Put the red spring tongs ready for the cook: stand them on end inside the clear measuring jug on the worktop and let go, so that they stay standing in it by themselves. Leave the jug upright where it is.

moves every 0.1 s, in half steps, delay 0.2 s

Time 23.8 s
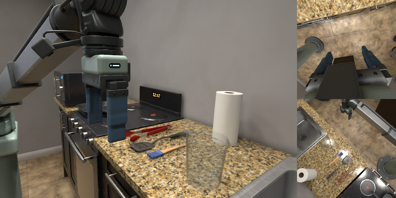C511 R482533330501600500558500418094e464485344

hold
R503500508
R507502519
R511502535
R513504549
R517504564498500502500
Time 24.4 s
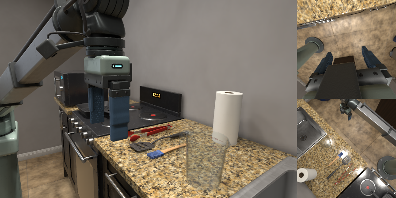C511 R483534332501600500558500418094e464485346

R523506577
R531508586
R532508580
R532508582498500502500
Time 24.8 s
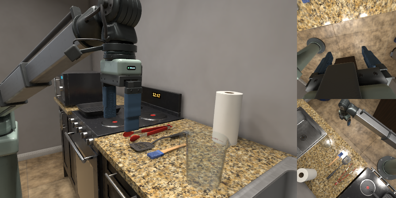C511 R487534346500600499558499418094e468486358

R530508582
R529508585
R529508585500500502500
R526506583
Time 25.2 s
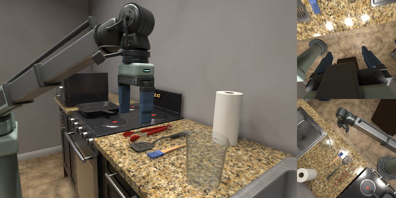C511 R493536363499600498558499418094e474487374

R525504585
R522506584498500500500
R525510587
R529512589498500502500
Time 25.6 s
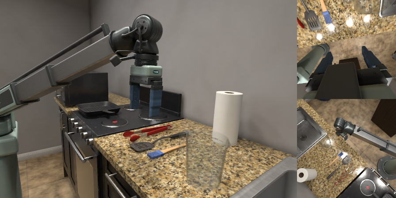C511 R498537380498600498558500418094e479489390

R531510584
R530508581
R526506583500500502500
R524506579
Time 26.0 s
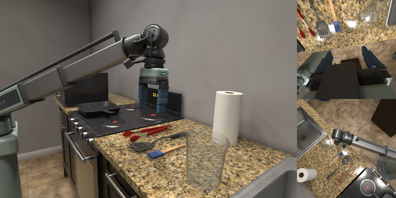C511 R504540398496600496558499418094e484491407

R518506568
R514504553500500500500
R512504539
R508502525
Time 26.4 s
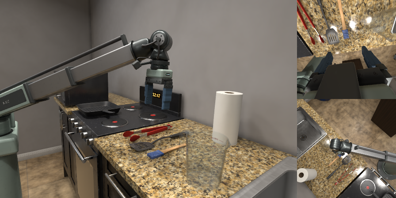C511 R509541413495600496558500418094e489492421

hold
hold
hold
R502502512500500500468
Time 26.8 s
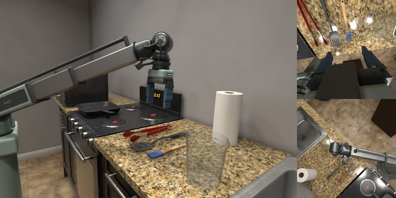C511 R510541418495600496558499418094e490492426

R504506528
R509510547498498502500
R512516557
R514520571498500502500
R516526579498500502500
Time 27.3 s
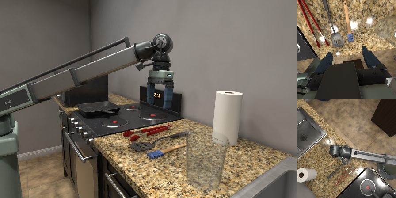C511 R511542423495600496558499419093e491493431

R514530585498500502500
R512534581498500502500
R509534577
R511534573498500502500
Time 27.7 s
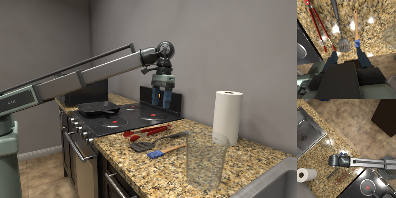C511 R514547438493600494558499419062e495498446

R511538575
R513544575498500502500
R512548571
R514552569498500502500
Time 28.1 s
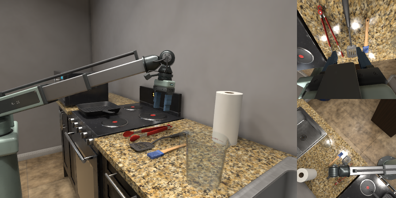C511 R516555454492599493558499419062e497505461

R512558565
R509562563500500502500
R506558554500500502500
R505550546
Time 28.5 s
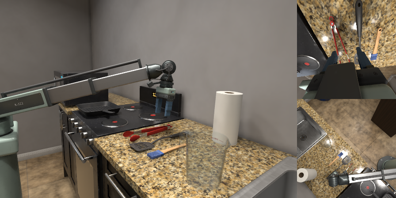C511 R519565468490599492558499419062e500514474

R501538532
R499528522
R499512510500500500500
hold
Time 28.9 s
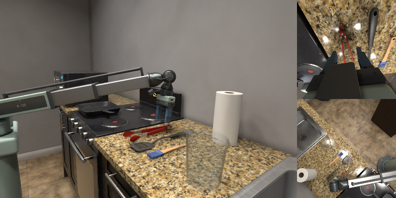C511 R519576478489599491558499419062e501524483

hold
R500500500
R500504500
R500510498
R498512498
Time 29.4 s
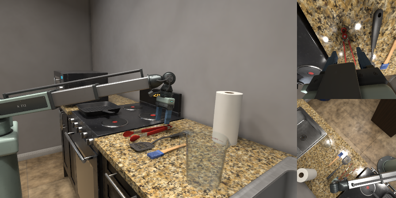C511 R519577479489599491558499419062e501525484

R498512498
R498510498
R498512498
R498512498
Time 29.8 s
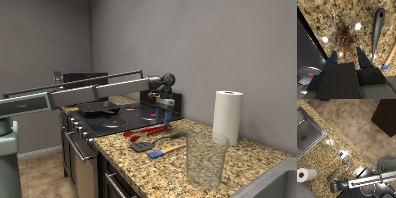C511 R519580479489599491558499419062e501527484

R498512498
R498510498
R498510498
R500510498
